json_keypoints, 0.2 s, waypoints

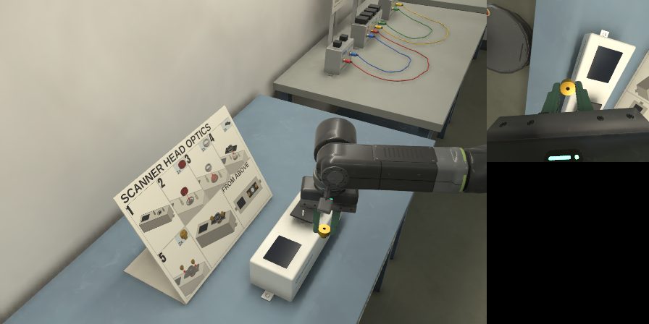R 566 197 974, 1 0 -100, 89 45 0, 24. Base. Camera 287 805 1666, 50 -61 -62, -79 -62 -3
{"arm": {"points": [564.8, 197.1, 1093.7, 545.9, 186.5, 973.7, 585.4, 206.6, 973.8]}, "base": [0.0, 0.0, 0.000]}

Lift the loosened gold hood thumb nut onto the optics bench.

{"arm": {"points": [544.4, 211.0, 1074.3, 534.9, 209.7, 954.2, 554.8, 211.6, 954.3]}}
